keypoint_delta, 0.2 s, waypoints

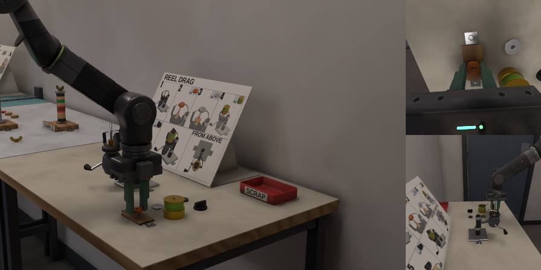R -146 439 1133, 0 100 0, 77 1 63, 26. Camera 469, 0 23 97, 100 -1 0

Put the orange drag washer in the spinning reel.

R500489501505500502498499496
